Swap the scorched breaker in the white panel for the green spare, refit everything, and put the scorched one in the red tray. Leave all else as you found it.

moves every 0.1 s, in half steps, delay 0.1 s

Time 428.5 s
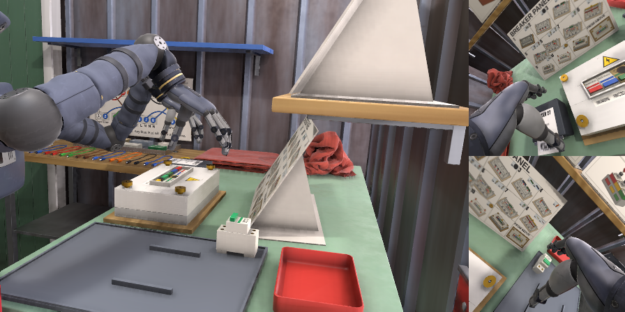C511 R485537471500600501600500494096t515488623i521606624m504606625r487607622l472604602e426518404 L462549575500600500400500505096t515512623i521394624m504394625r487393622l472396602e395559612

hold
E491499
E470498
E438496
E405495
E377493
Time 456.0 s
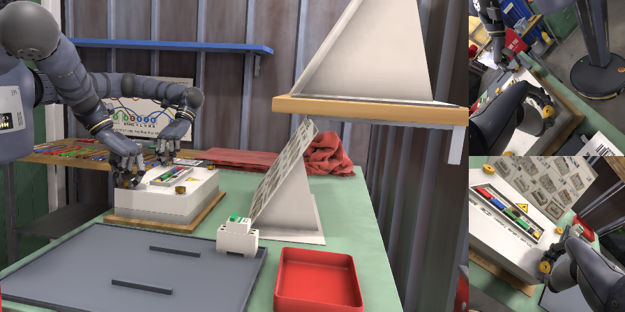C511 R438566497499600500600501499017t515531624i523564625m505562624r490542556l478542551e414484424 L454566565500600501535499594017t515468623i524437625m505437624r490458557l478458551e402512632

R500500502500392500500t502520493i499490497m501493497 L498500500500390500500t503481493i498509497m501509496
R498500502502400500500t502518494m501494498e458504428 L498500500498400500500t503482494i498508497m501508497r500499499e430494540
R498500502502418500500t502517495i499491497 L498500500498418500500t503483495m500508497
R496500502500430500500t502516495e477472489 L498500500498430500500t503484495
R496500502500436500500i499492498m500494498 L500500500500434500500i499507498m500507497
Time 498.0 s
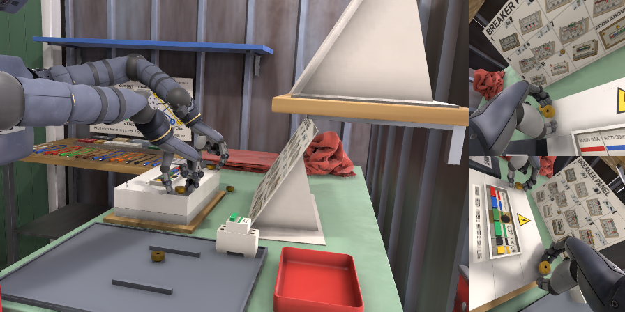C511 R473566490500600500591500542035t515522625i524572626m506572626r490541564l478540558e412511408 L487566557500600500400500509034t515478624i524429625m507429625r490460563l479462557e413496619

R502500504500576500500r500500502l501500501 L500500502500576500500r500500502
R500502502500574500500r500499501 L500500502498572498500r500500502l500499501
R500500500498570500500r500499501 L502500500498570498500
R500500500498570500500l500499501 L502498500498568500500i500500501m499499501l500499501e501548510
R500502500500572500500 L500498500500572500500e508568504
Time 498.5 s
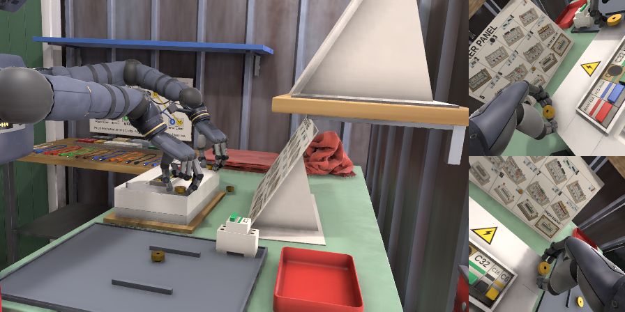C511 R473566490500600500597500478035t515522625i524572626m506572626r490540566l479540559e419511420 L488566557500600500426500568034t515478624i524429625m507429625r490460566l479461559e411503624

R500502500500578502500 L500500502500578500500e517576491
R500500500500584502500 L500502502500584500500e531568474
R500500502500594502500e525498587 L500502500500594500500
R498502500498602502500t500504500i500495500m500496500e520468595 L500500498500604500500t500497500i500505499m500504499
R498502500498608502500t500506500i500493500m500494500e512446601 L502500498500610500500t500490500i500507499m500506499
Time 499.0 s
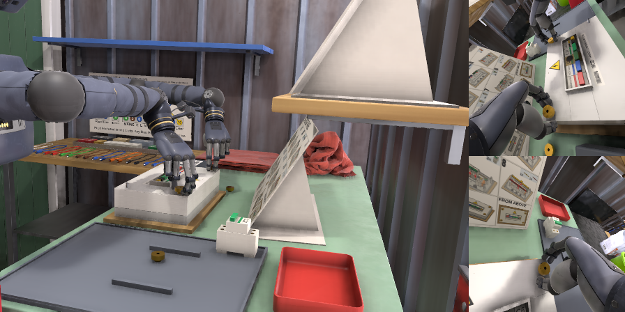C511 R473566490500600500551500414033t515522625i524571626m506571626r490540566l479539560e425509440 L488566558500600500498500600033t516477624i524430626m506429625r490460566l478461559e420516615

R500500500500604500500i500493500e506450598 L500502500500606500500t499496500i500506500m500505500
R500496500500570500500t500505500i500494500m500494500 L500498498500570500500t499496500i500504500m500504500
Rt500505500m500495500e500488526 L500498498500528500500t500497500i500503500m500504500
Rt500503499i500497499m500498499 Lt500497500i500501500m500501500
R498500500500500500500t501509497i499495498m500497498r500500498l500501498 Lt500492498i499503499m500502499r500500498l501500498
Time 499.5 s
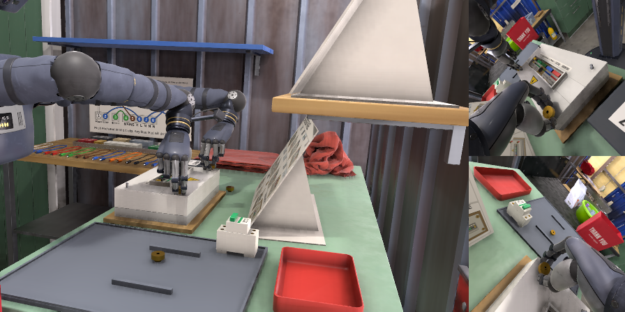C511 R473566490500600500503500400021t515528625i524563626m506564626r490540566l479539560e425502453 L487566557500600499548501588021t515472625i524437625m506435625r490460566l478461559e429517600

Rt501513496i499493497m500496497r500500497l501500497 Lt501489496i499504498m500503498r500500497
R498498498500494500500t501515495i499492497m500494497l501501497 L500500498502496500500m500504498l501500497
R498498498500458500500r500500497l501501497 L500498498502458498500t500488497i500506499m500506498r500500497
R500498498500416500500t501515496i498492498m500494498r500500497 L500498498502416498500r500500497l500500498
R498496498500394500500l500500498e485466423 L498498500500394500500t500487497i499507499m500506498l500500498
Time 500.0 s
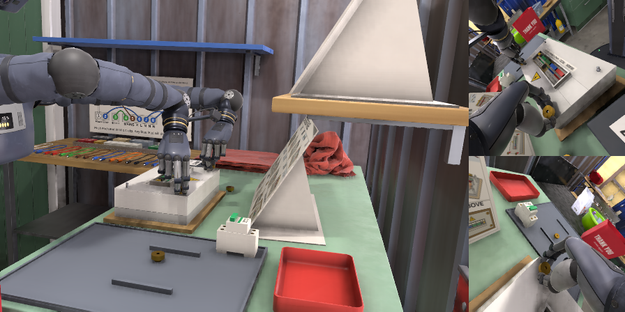C511 R473566490500600500532500405018t516529624i524562625m506564624r490540562l479540555e425500447 L488566557500600501520499598019t515470624i524438625m506436625r490460562l479461556e424518609

R498498498500392500500t500515496r500500497l500500498 L500498500500390500500t501485496i498507498m500508498r500500497l500500498
R500498498500400500500e489486449 L500498500500398498500m500508497l500499498e446470567
R500498498500410500500i499491497r500501497l500501498 L500500500500410498500r500499497l500499498
R500498498502416500500e476492427 L500500502498418498500l500499498
R500498498502420500500 L500500502498420500500
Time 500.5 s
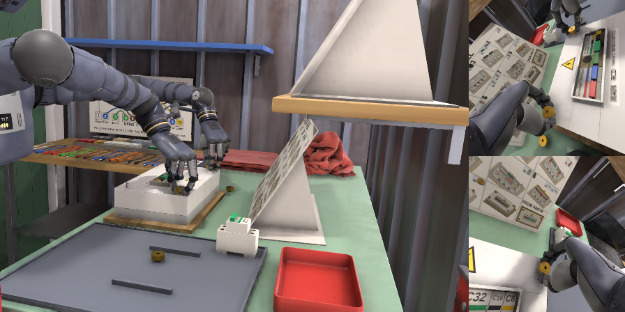C511 R473566490500600500593500464018t516530624i524562625m506564625r490541558l479541552e419495427 L488566557500600500437500578018t515470624i524438625m507436625r491459558l479459553e411511625

R500498500500422500500r500501498l500501498 L500500502500422500500r499499498l500499498e490466507
R500498500500424500500 L500500502500424500500
R500498500502420500500e473508444 L500500502500420500500e511472485
R498498500502418500500t499514496r499502499e473500454 L500500502500416500500r500498499
R498498498502418500500 L500500502502418500500
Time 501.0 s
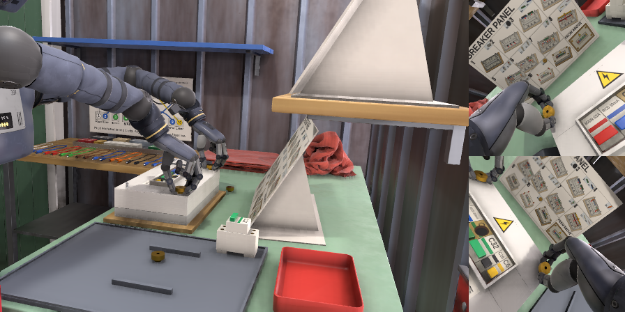C511 R473566490499600500594501535018t515530624i524562625m506564625r490542556l478542551e413496413 L488566557500600500401500517018t516470624i524437625m507436625r490458556l478458551e412504623

R500498500500424500500 L500500502500424500500
R500498500500430500500 L500500502500428500500
R502498500502430498500 L500500502500430500500e535490452
R502498500502426500500e505580490 L500500502502426502500
R502498500502424500500e514604503 L498500502502424502500
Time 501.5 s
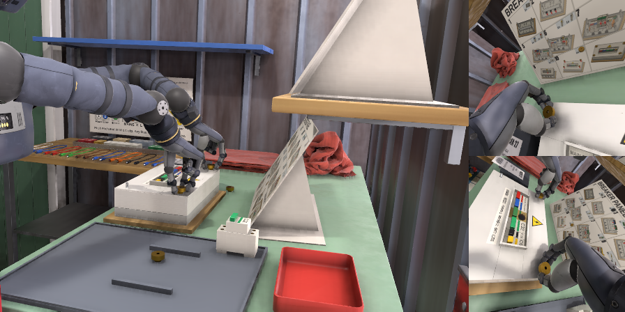C511 R473566490500600499551501586018t515530624i524562625m506564625r490543556l478542551e412507408 L488566557500600500413500451018t516470624i524437625m507436625r490457555l478458551e421502611

R502500500500420500500e517600523 L498500502500420502500
R502500500500408500500 L498500504500408500500
R502500500498398500500 L498500504500398500500e539512420
R502500500498390500500 L498502502502392502500e535494410
R500500500500398500500t500511497i499494498m500495498 L498500502502398502500t499489496i499505498m499505498e527476408
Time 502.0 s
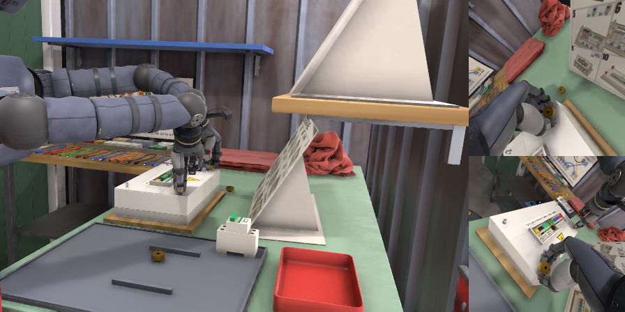C511 R473566490500600500468500595018t515530624i524562625m507564625r490543556l478542551e420521423 L488566557500600500480500402018t517470624i524438625m507436625r490457556l478458551e431503592

R500500502500448500500t500503499i499498499m500498499 L498500502502448502500t500496499i500502500m500502500
R500500502498508500500t500499500i500501500m500501500 L498500502500508500500t500501500i500499500m500499500e496480500
R498500500496560500500t499498500i500502500m500502500 L496500502498562500500t501502500i500497500m501497500e483474543
R500500500498592500500t500497500i500503500m500504500 L498500502498594500500t500503500i500496500m500496500
R500500500500604500500t500496500i500504500m500504500 L498500500500604500500t499503500i500495500m500495500
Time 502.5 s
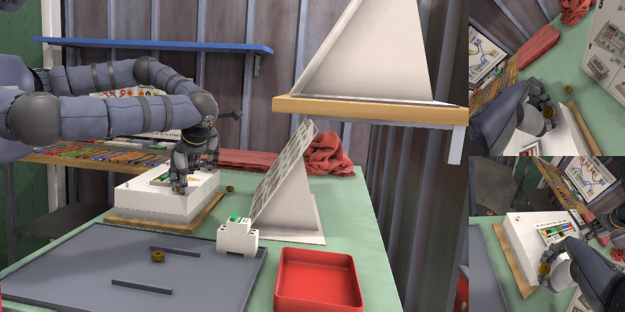C511 R473566490500600499482501598023t515527624i525565625m507567625r490543556l478542551e419521420 L488566558500600500467500406025t518474625i524435625m507434625r490457556l478458551e429497593

R500498500502602500500t500495500i499508500m500505500r500498504l500498504 L500500498500604500500t498504499i500494500m500495500r500502504l500501504e463484578
R498498500502594498500i499506500r500499504l500499503 L500498498498596500500t498503500i500495500l500501503
R498498500502588498500r500498507l501498506 L498500498498588500500r500502507l501502506
R498500502502582500500r500500504l501499502 L498500498498584500500r500500504l500500503e460506566
R500500502500580500500r500500504l500500502e496484492 L500500498498584500500r500500503l500500503
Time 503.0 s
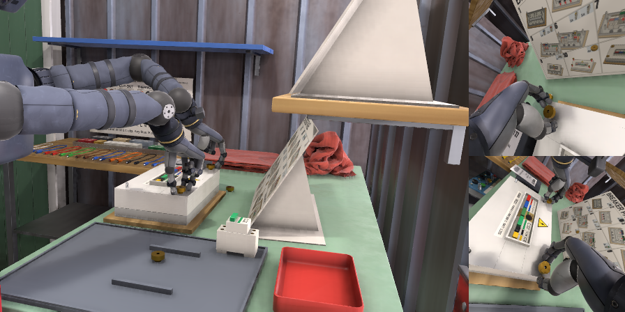C511 R473566490500600500562500579034t515523624i524572625m507572625r490541562l479540556e411514406 L488566557499600500408500462034t515478624i524429625m507429625r490459562l479460556e419496612

R500500500500580500500i500499500r500500502l500500502 L500498500498582498500r500500502l500500502
R500498500502580500500r500500502 L500498500498582498500r500500502
R500498500500580500500r500500502 L500500500498580500500r500500502e470504534
R500500502500578500500r500500501l500500502e524486541 L500500500498576500500r500500502l500500501
R502500502500574500500r500499501 L500498500498574498500
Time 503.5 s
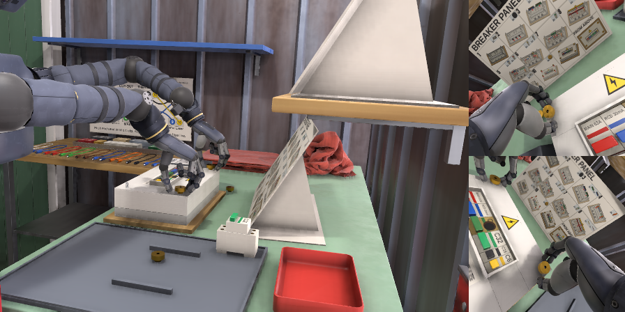C511 R473566490500600500598500518034t515522624i523571625m507572625r490541565l478539558e415512411 L487566557499600501406499533034t515478625i524429625m507429625r490459565l478460558e411497622

R502500502500570500500l501500501 L500498500498572498500r500501501
R500500502498570500500r500499501 L502498502498568498500l501501501e499542512
R500500500498572502500 L502500500500570500500e508562504
R500500500500576502500 L500500500500578500500e519576491
R500502500500582500500e514504539 L500500500500584500500e527576476
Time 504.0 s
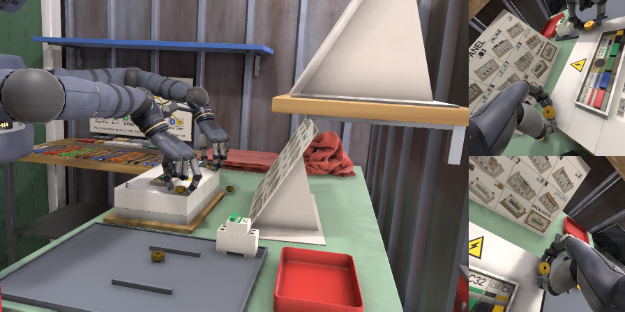C511 R473565490500600501585500448034t515522624i523571625m507572625r490540566l479540559e421511426 L488566557500600500452500588034t515478625i524429625m507429625r490460566l479461560e412511624

R500502500500592502500e525492585 L500500502500592500500
R500502502498602502500t500501500i500499500m500499500e522464601 L500502500500602500500t500498500i500501500m500501501
R498500502498608502500t500504500i500496500m500490500e514448605 L500500498498608498500t500494500i500505500m500509501
R500498500498608502500i500496500e504448602 L500500498500608500500m500504500
R500498500500578500500t500504500i500495500m500495500e500468572 L500498498500578500500t500495500i500505500m500506500
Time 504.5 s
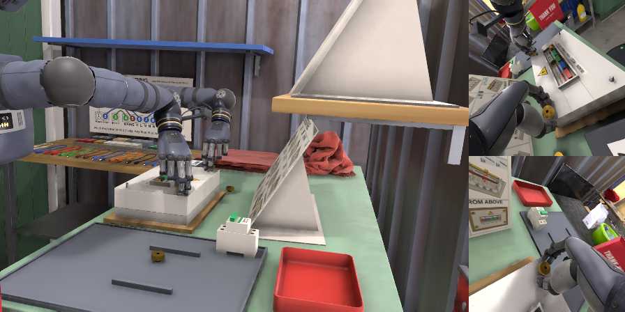C511 R473566490500600500517500402026t515525624i523568625m507564625r490540566l479540559e425503450 L487566558500600499534501594025t515473625i524433625m507434626r490460566l479461560e426518605

R500496500500534500500t500504500i500495500 L500498498502536500500t500495500i500505500m500501500
Ri500495500 Lt500499500i500502500
Rt501502500i500500499m499497500 Lt500494498m499502498r500500499l500500499
R500500498500498500500t501506499i500499499m499495499r500500498l500500498 L500498500502498500500t501489497i499503499m499505498r500500497l500500497
R500500498500466500500t501506498i499498499r500500497 L502498498502466500500t501486496i499505498m500507497l501500497
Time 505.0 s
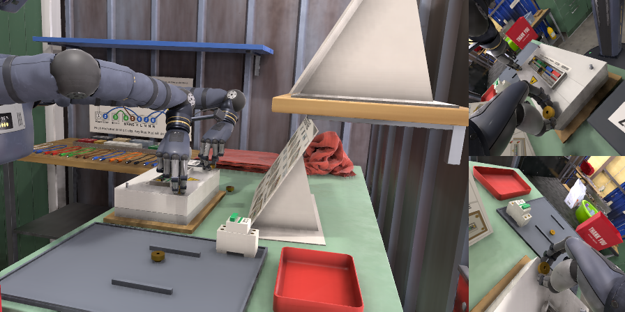C511 R473566490500600500503500400021t515527624i524565625m506563625r490540566l479540559e425502454 L487566557500600500548500588021t515471624i524436625m506435625r490460565l479461559e428518600

R500500498500422500500l500500497e491468446 L500498498502422500500r500500497
R498498498500396498500r500500497 L498498500500396498500t501486496i499506498m500506498r500500497l501499497
R498498500500392500500t500508498i500497499r500500497l501501498 L498498500498392498500t501487496
R500498500500400500500t499510498i500496499m500496498l501501498e479478419 L500498500498398500500t502485496i499507499m499507498r500500497e444478571
R500498500500410500500t499511498i500495499r500500497l501501498 L500498498498408500500i499507498r500500497l500500498
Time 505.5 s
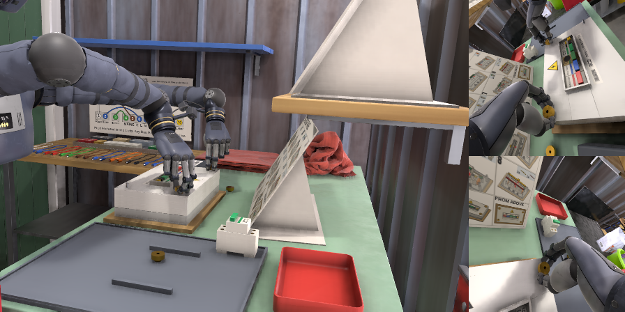C511 R473566490500600499576500435019t516529624i523564625m506562625r490540561l479540555e422494436 L488566557499600501466499594019t515470624i524436625m506436625r490460561l479460554e415516621

R500498500502416500500t499508498i500496499l500500498 L500498500500416498500l500500498
R500500500502420500500t499509498i499494499m500495499r500501497l500500498e474498431 L500498500500420500500r500499497l500500498e479468523
R500500500500422500500l500500498 L500498500500420500500
R500498500500422500500i499495499r500501498 L500500502500420500500e500470498
R498500500500422500500t499510497m500495497r500501498l500501498 L500500502500420500500r499499499l500499499
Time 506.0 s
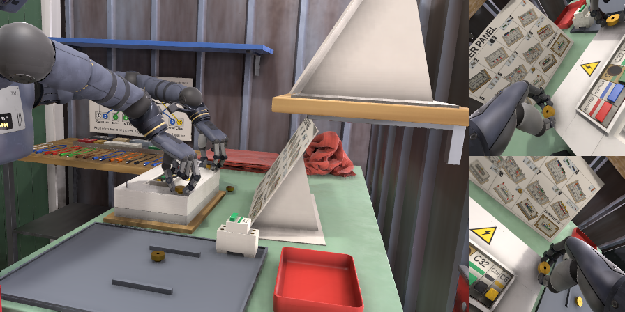C511 R473566490500600499600500504019t515529624i523564625m506562626r490541558l479541552e415494418 L487566557500600500412500547018t515469624i524436625m505436625r491459557l479460552e410509626

R498500500500420500500t499512497i499494498m500494497e475502455 L500498500500418500500
R498500500500420502500t499513496i499493498m500493497r500501499 L500498502500420500500e526488470
R498500500500426502500t500513496i499492497m500492497r499502499 L500500502500424500500t501486496m501507497r500498499l500499499
R500500500502430500500i499492498 L500500502500428500500t501489497m501506498
R500500500502432500500 L500498502502430500500t500491497i498505498m500504498e535490454
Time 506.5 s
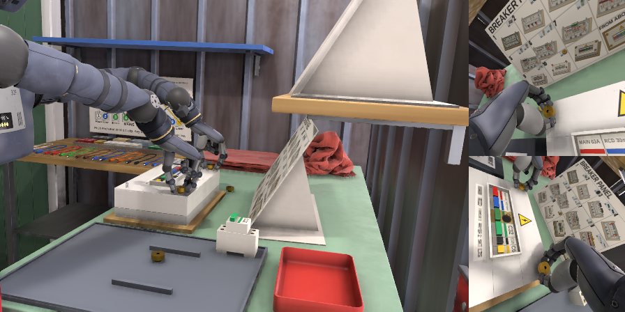C511 R473566490500600499574500568018t514530624i523564625m506562625r490543556l478542551e411498409 L488566557500600499402500478018t516470624i524436625m506437625r490457556l478459551e416506618

R498500502500428500500e505578488 L500500500502428500500
R498500502500424500500t500511497i499493498m500493498e512604499 L500500500500424500500i499505499
R500500500500420500500t500509498i499496499m500495499e517602521 L500498502500420502500m500504499e520500467
R500500500498410500500m500495498e529576546 L498498502500410502500e540504430
R498500500498398500500t500510497i499494498 L498500502502400502500
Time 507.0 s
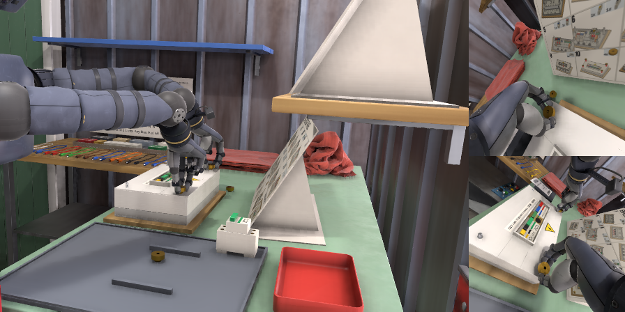C511 R473565490500600500511500599019t514529624i523564625m506562626r490543556l478542551e415519413 L488566557500600499441499419019t515471624i524436625m506438625r490457556l478458550e426505603

R498502498500392500500t500512497i499493498m500493497 L500500498502392502500t501488497e536488406
R498502498500392500500t500511497i500494498m500494497 L500500500502392502500t501489498e528468402
R498500498498436500500t500504499i500498499m500498499 L500498500502438500500t501496499i499502499m500501499e512466439
R498500500498496500500t500499500i500501500m500501500 L500498500502498500500t501501500i500499500m500499500
R498500498498552500500t500498500i499503500m500502500 L498498502500554500500t501502500i500498500m500498500
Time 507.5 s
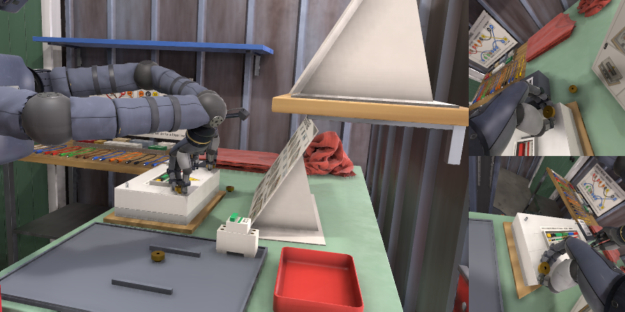C511 R473565490500600500450500587020t514528624i524564625m506562625r490543556l478542551e422521430 L488566557500600500500500400020t514472624i524436625m506437625r490457556l478458550e432501586

R500500498500588500500t501497500i499504500m500503500e465502410 L500498500498588498500t501503500i500496500m500497500e476476566
R500500498500602498500t501496500i500505500m500504500 L498500500498602498500t500504500i500496500m500496500
R498498500500604498500t501495500i500505500m500508500r500499504l500499503 L498500500500602500500t500505500i500495500m500493500r500501504l501502502
R498498500502598500500t501497500i501503500m500507499e464470438 L498500500500596500500t500503500m500495500l500502505e460494576
R500498502504588498500m500504499r500498507l501498506 L500498500500588500500r500502507l500501504
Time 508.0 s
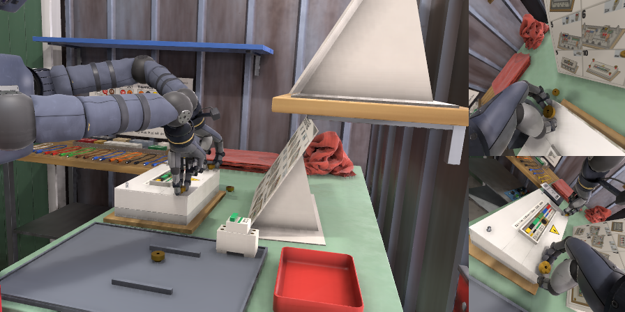C511 R473566490499600499533501594033t514523624i523570625m506571625r490542559l478541553e413518409 L488566557500600500424500434032t515477624i524430625m506430625r490458559l479460553e424497605

R500498502502582498500m501500500r500500504l500499504 L500500502498582500500l500501506e460500565
R498498502502580500500r500501503l500500503e493474490 L500498500498580500500r500500503
R498498502502580500500r500500502l500500502 L498500500498580500500r500500502l501501504
R500500500500580500500r500500502 L500500500498580498500r500500502
R502500502500578500500 L502500502498576498500e468506538
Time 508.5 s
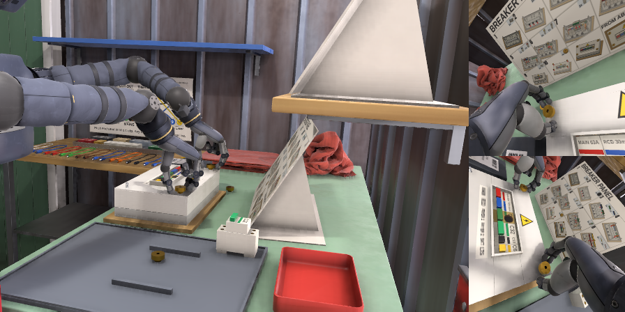C511 R473566490500600500588500548034t515522624i524571625m507571625r490541564l478540558e412512408 L487566557500600501400500504033t515478624i524429625m506429625r490459564l479461559e414498620

R502498502500578500500r500499501l501500501 L500500502498574500500r500500502
R500498500500576500500r500499501 L500500502498574500500r500501501
R500500500500574500500 L502500500498572500500
R500500502500572500500r500499501l500499501e527492554 L502498500498570500500
R500500500498572500500 L502498500500572500500e508556502
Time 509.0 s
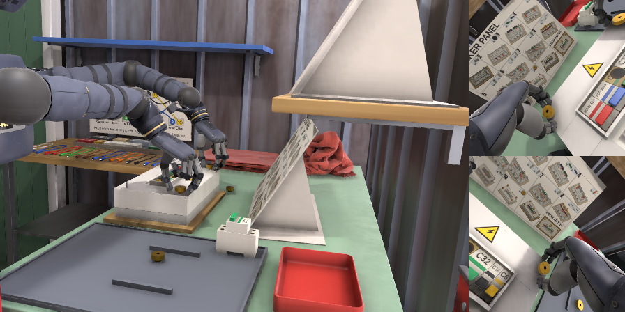C511 R473565490500600501598500481034t515522624i524571625m507571625r490540565l479539559e418510419 L487566557500600500424500565033t515478624i524429625m506429625r490460566l479461559e410503624

R500500500498578502500 L502500500500580500500e519580491
R500502500500584502500e517502545 L500502502500586500500e529582476
R500502502500594502500 L500502502498594500500
R498504502498604502500t500501500m500498500e522482597 L500500500500602500500t500498500m500501500
R498502502498608502500t500509500i500491500m500495500e514452603 L502498498500608498500t500495500i500509500m500504500
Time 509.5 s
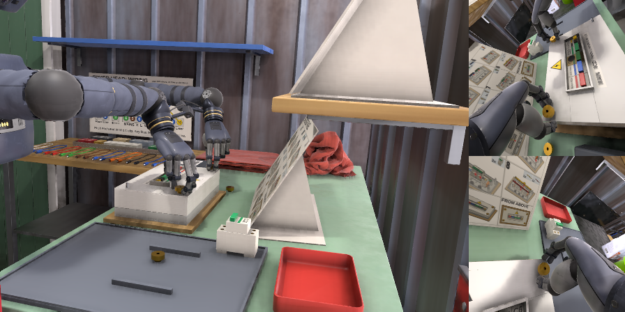C511 R473566490500600500546500411032t515523624i524571625m507570625r490540566l478539560e425509439 L488566558500600500504500600032t515477624i524429625m506430625r490460566l479461559e419518616

R500498498498608502500e504446598 L500498498500610500500
R498496500500578500500t500504500i500496500m500495500e500464572 L500498498500580500500t500496500i500504500m500504500
R500496500500534500500t500498500m500495500 Lt500496500i500503500m500504500
R498498498500508500500t501503499i499498499m499499499 L500498498502508500500t500501500i500499500m500504500
Rt501509498i499495499m499498498r500501498l501501498 Lt500500499m500501500
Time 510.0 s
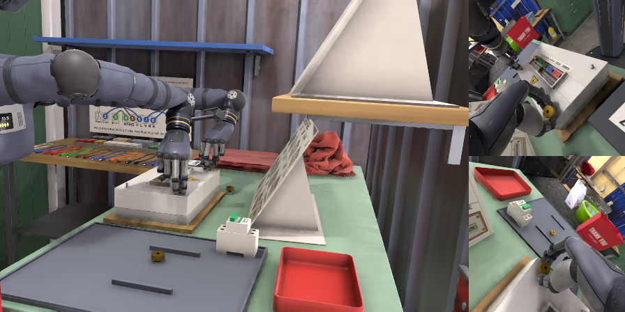C511 R473566490500600500502500400023t515527624i524565625m507565625r490540566l478539560e425502453 L488566557500600499548501588022t515473625i524436625m506435625r490460566l479461559e428518600

Rt501509498r500500497 L500498500502500500500t500495499i499502500r500500499
R500500498500498500500t500506499m500499500l501501497 L500498500502498500500t501492498i499503499m500501499r500500497l500500498
R500498498500466500500t500506499m500499500r500500497 L500500500502466500500l501500497
R500498498500422500500t501508498m500498500r500500497l500500498 L500500498502422500500t500493499i500504499m500503499r500500497
R500500498500396500500t501510498i500495499m500497499l500500498e486462427 L498498500500396498500t500491498m500504499r500500497l501499497
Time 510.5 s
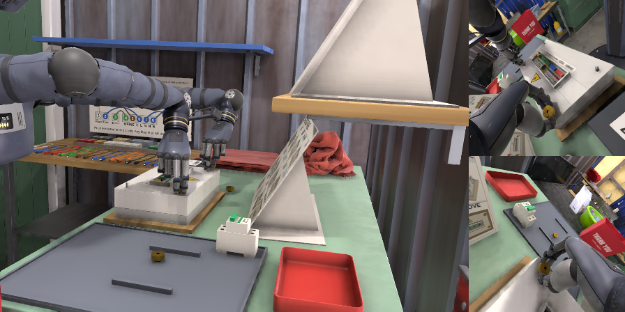C511 R473565490500600500528500404020t516528624i523563625m506564624r490540562l479540556e425499448 L488566557499600501523499597020t515471624i524437625m506435625r490460563l479461557e424519608

R498500498500392500500t500512497m500496499r500500497l500500498 L498498500500392498500t501490498i499505499r500500497
R498500498500398500500t499513496i499494498l501501498 L500498500500398500500t502488497i499506498m500506498r500500497l500500498e442474574
R500500498500406500500t499514496i499493498m500495498r500501497l501501498 L500500498498406500500t503488497i498507498m500507497r500500497l500500498
R500500498500412500500l500501498 L500500500500414498500t502487496l500500498
R500500498500416500500r500501498l500500498e474498429 L500500500500418498500r500499498l500499498
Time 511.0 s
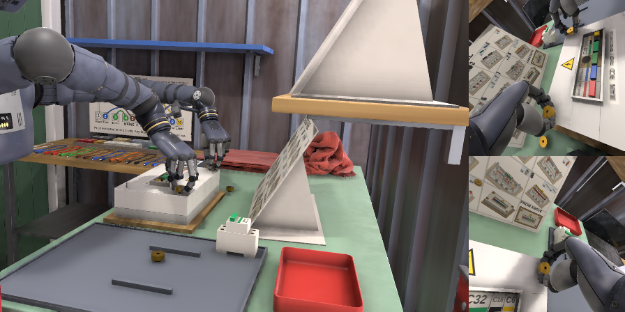C511 R473566490500600500593500462018t516530624i524563625m506564624r490541558l479541553e419495428 L487566557500600500438499579019t515470624i524437625m506435625r491460559l479461553e411514625

R500500498500420500500r500501498l500501498 L500500500500420500500t502487496i499507498e487466511
R500500498500422500500 L500500502500420500500r499499499l500499499
R500500498500420500500 L500500502500420500500
R500500498502418500500t498513496r499501499e475500453 L500500502500418500500r499499499l500499499e519482479
R500500498502420502500 L500500502500420500500
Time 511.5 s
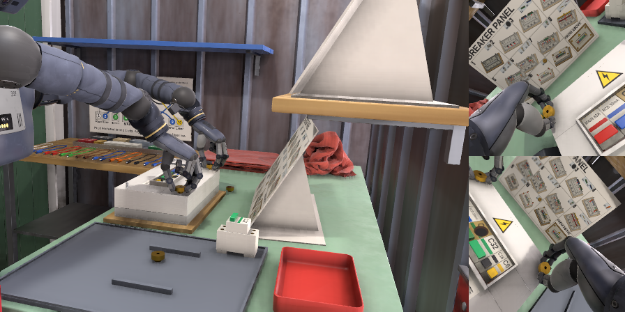C511 R473565490500600499594500534018t516530624i524563625m506564624r490542556l479542551e413495413 L487566557500600500402500518018t515470624i524437625m506435625r490459557l478459552e412508624

R500500500500424500500 L500500502500424500500
R500500500502428500500 L500500502500428500500r500499499l500499499
R502500500502430500500 L500500502502430500500e535490454
R502500500500428500500e508576492 L500500502502428502500
R502500500500426500500e514602503 L500500502500424502500
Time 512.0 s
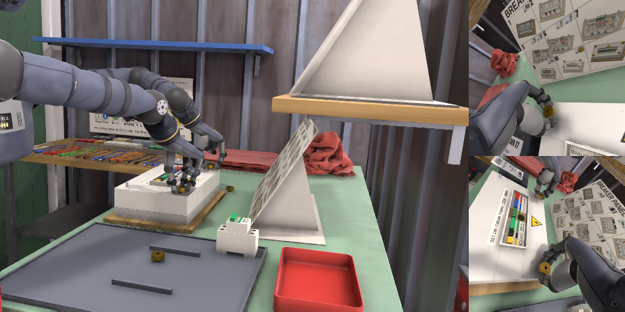C511 R473565490500600499552501585018t515530624i524562625m506565624r490542556l478542551e412505408 L488566557500600500412500453019t516470624i524437625m507436624r490458556l478458551e421505613

R502500500500422500500e519604523 L500500502500420502500
R502500500500410500500 L500500502500410500500
R502500500500398502500 L500500502502398500500e537510422
R502500502500390502500 L498502502502392502500e535490410
R502500502500394500500t500510497i499495498m500495498r500501500 L498502502502396502500t500489497i499505498m499505498r500499500e527470408
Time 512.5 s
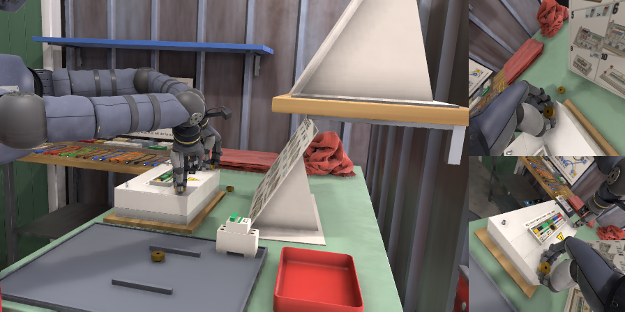C511 R473565490500600500470500595018t515530624i524562625m506565624r490542556l478542551e420521423 L488566557500600500479500402019t516470624i524438625m506436624r490458556l478458551e431506593

R500500502500442500500t500504499i499498499m500498499 L498498502t500496499i500502500m500502500e511462443
R500500502500502502500t500499500i500501500m500501500r500499500 L498498502500502500500t500501500i500499500m500499500r500501500e495462490
R500500502498556500500t499498500i500502500m500503500r500499500 L498500502500558500500t500502500i500498500m501498500r500501500e484464533
R500500500498590500500t499497500i500503500m500504500 L498500502500592500500t500502500i500496500m500496500
R498500500500602500500t500496500i500504500m500504500 L498500500498604500500t499503500i500495500m500495500
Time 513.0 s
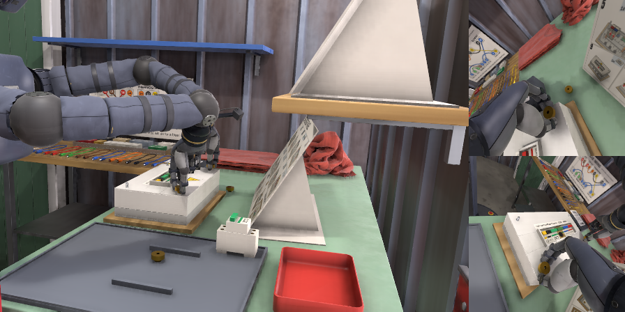C511 R473565490500600499489501599025t515527624i524566625m506568624r490542556l478542551e419521420 L488566558500600500460500408025t516474624i524435625m507433624r490458556l478458551e429496592

R498498500502602500500t500495500i499506500r500499502l500499501 L498500500498604500500t499504500i500494500m500496500r500501504l500501501
R498498502502596500500m500502501r500499506l501498505 L500500498500598500500i500495500m500497500l501502505
R500498500502588500500r500499505l500499504 L500500498500590500500t499502500m500498501r500501507l500502504
R500500500502582500500l500499503 L500498498498584500500l501502506e460504566
R498500500502580500500m500501500r500500502l501498503 L500498498498584498500r500500504
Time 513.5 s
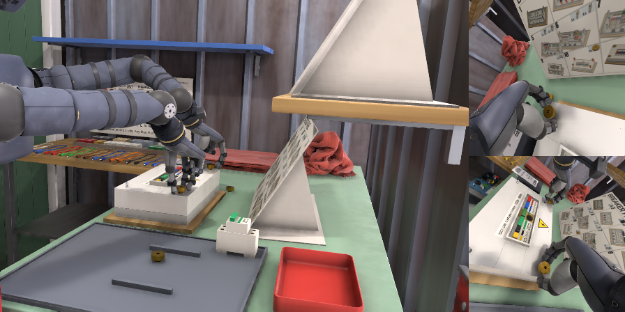C511 R473565490500600500560501580033t515523624i524571625m506571625r490541561l478540555e412515407 L488566557499600501408499460034t515477624i524429625m507429625r490460563l478460555e420496612

R498498502500580500500r500500502l501498503e502480504 L498498498498584498500r500500502l501500504
R500498502500582500500r500500502 L498500500498582500500r500500502l500500502e463512548
R502500502500582500500r500500502 L500498500498580500500
R502498500500580498500r500500502l500501501 L500498500498580498500
R500502500500576500500r500500502 L500498498498578498500r500500501
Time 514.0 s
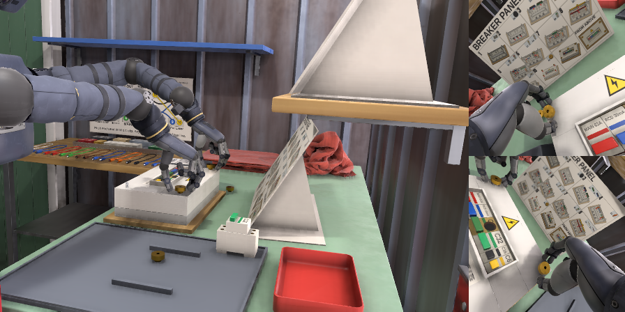C511 R473565490500600500599500512034t515523624i524572625m506571625r490540565l479539559e414511411 L487566557499600501408499539034t515478624i524429625m506429625r490460566l478461559e411500623

R500500502500574500500l500501501 L500498500498574498500
R500500502500572500500r500500501 L502498500498572498500
R500500500498574502500e528496562 L502500502498574500500e510556499
R500502500498580502500 L500498500498580500500e519572489
R502500500498586502500e517500549 L498500500500586500500e528568472
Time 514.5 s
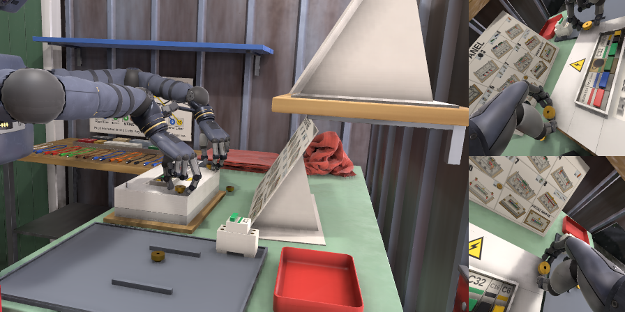C511 R473565490501600500588500452034t515523624i524572625m506571625r490540566l479539559e421511426 L488565557499600500447499585034t515478624i524429625m506429625r490460566l478461559e412511624

R500502502500596502500e523488585 L500500502500596498500
R498502502500606502500t500502500i500497500m500497500e520460601 L500502500500606500500t500497500i500503500m500503500
R498502500498610502500t500509500i500490500m500495500e512446607 L500500498500610500500t500491500i500505500m500505500
R500496500498604502500e504450600 L502498498500604500500t500496500m500505500
R500496500500568500500t500503500i500495500m500495500e500472564 L500498498500570500500t500496500i500505500m500505500
